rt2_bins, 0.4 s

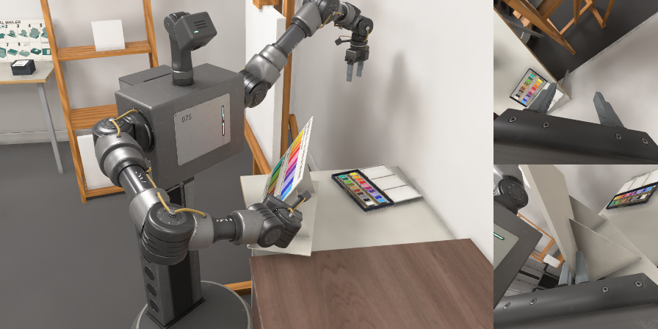R 384 59 1036, -63 73 -27, 74 46 -49, 3. L 136 833 1152, -1 0 -100, -3 100 0, 70. Base. Camera 1056 -788 1798, -59 62 -51, 73 69 0

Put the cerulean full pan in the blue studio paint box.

0 121 195 116 127 127 179 255 128 128 128 128 128 128 92 128 128 128
